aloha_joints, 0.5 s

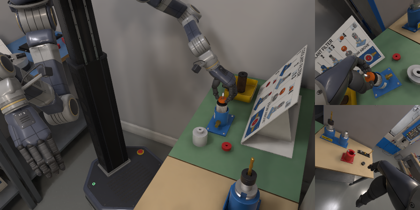R joints 25 37 16 109 15 -115 -31, 443 -392 330, 0 0 -100, 100 0 0, 96, tips 15 -12 123, 21 106 124, 4 106 125, -13 107 122, -28 104 102. L joints 76 51 -106 105 16 -69 64, 468 286 145, 0 0 -100, -93 -36 0, 26, tips 15 -25 124, 24 -64 125, 6 -66 126, -10 -43 56, -22 -42 51. Torso joints 715. Base. Camera 992 -455 838, -62 47 -63, 65 76 -7
[1.326, 0.899, -1.845, 1.834, 0.283, -1.198, 1.113, 0.27, 0.015, -0.025, 0.124, 0.024, -0.064, 0.125, 0.006, -0.066, 0.126, -0.010, -0.043, 0.056, -0.022, -0.042, 0.051, 0.442, 0.647, 0.288, 1.901, 0.262, -2.010, -0.543, 1.00, 0.015, -0.012, 0.123, 0.021, 0.106, 0.124, 0.004, 0.106, 0.125, -0.013, 0.107, 0.122, -0.028, 0.104, 0.102, 0.715, 0.000, 0.000, 0.000]

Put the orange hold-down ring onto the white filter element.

[1.331, 0.887, -1.858, 1.823, 0.267, -1.184, 1.118, 0.12, 0.016, -0.040, 0.121, 0.023, -0.057, 0.123, 0.006, -0.056, 0.122, -0.010, -0.043, 0.056, -0.022, -0.042, 0.051, 0.443, 0.647, 0.288, 1.901, 0.262, -2.010, -0.543, 1.00, 0.015, -0.012, 0.123, 0.021, 0.106, 0.124, 0.004, 0.106, 0.125, -0.013, 0.107, 0.122, -0.028, 0.104, 0.102, 0.715, 0.000, 0.000, 0.000]
